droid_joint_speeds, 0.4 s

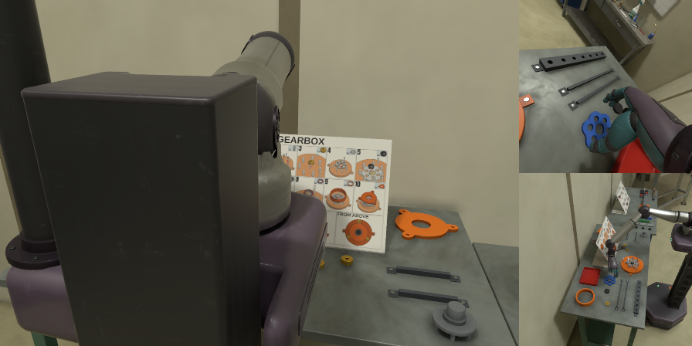R joints -8 84 34 53 3 54 -103, 555 332 94, -1 0 -100, -44 90 0, 83, tips 15 -2 124, 24 95 126, 6 96 125, -10 40 66, -22 39 60. Torso joints 914. Base. Camera -351 -159 586, 89 27 -36, 28 -96 -1

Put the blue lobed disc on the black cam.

[-0.19, 0.31, -0.04, -0.41, 0.06, -0.17, 0.24, 0.14, 0.000, 0.000, 0.000, 0.000, 0.000, 0.000, 0.000, 0.000, 0.000, 0.000, 0.000, 0.000, 0.000, 0.000, 0.000, 0.000, 0.000, 0.000, 0.000]
